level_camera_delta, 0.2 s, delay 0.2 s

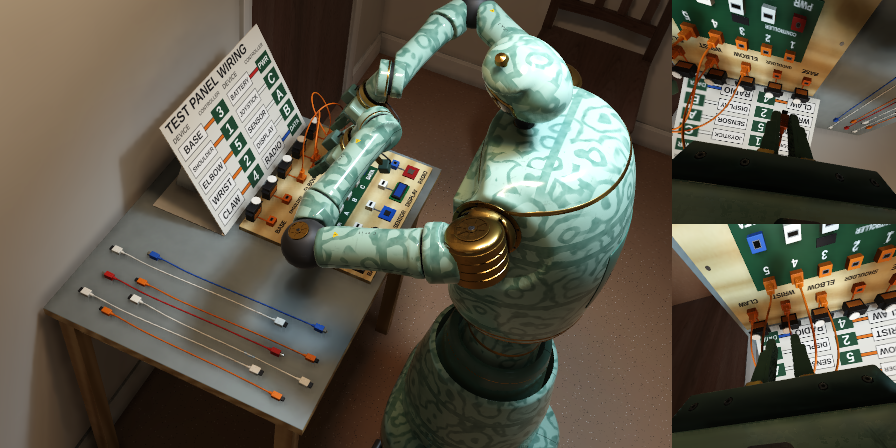R 120 1286 1411, -46 86 21, -42 0 -91, 20. L 70 1252 1226, -54 81 23, -41 -1 -91, 12. Base. Camera 1433, 7 76 65, 100 -9 0

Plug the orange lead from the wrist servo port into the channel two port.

R525414528495501489500 L518519527500500500488 B500500500
